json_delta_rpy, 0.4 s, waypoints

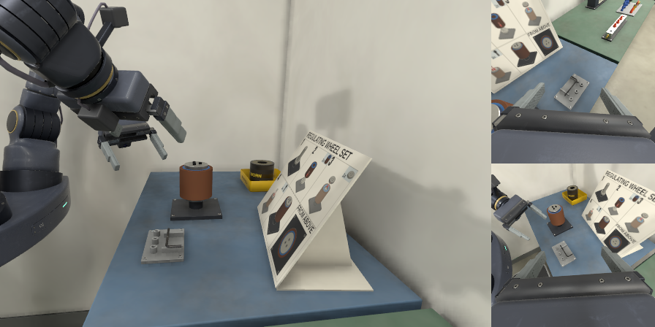R 454 -320 299, 38 72 -58, 89 -46 0, 110. L 408 -77 200, 48 -62 -62, -83 -54 -10, 110. Base. Camera 520 -819 363, 19 96 -23, 98 -19 4

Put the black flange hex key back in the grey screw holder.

{"right": {"position": {"x": 0.1, "y": 0.4, "z": 0.0}, "grip": 0.99}, "left": {"position": {"x": -3.9, "y": 10.6, "z": 19.3}, "rotation": {"roll": -7.5, "pitch": 1.4, "yaw": 2.0}}}
